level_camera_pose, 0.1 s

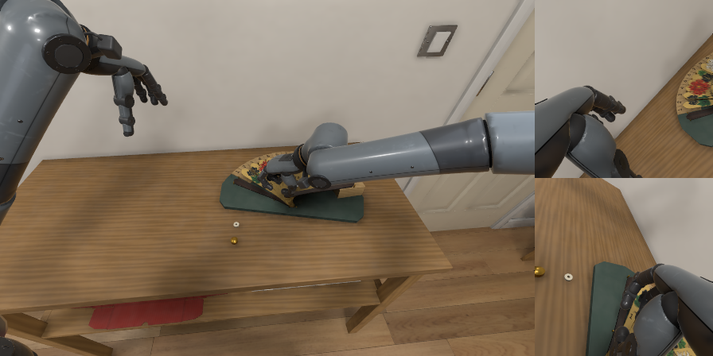R 29 486 432, 0 100 0, -83 0 56, 11, tips 17 27 108, 26 66 109, 6 44 75, -13 40 67. L -249 243 426, 0 100 0, -14 0 -99, 96, tips 17 13 122, 29 -106 123, 6 -107 125, -18 -107 121. Base. Head 8 45. Camera 589, 0 71 70, 100 0 0
R507622358500600500417500556011t500500500i500500500m500500500r500500500 L438561356500600500486500401096t500500500i500500500m500500500r500500500 B500500500 E500500

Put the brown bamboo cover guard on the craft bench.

R515622361500600500427500568011t499500499
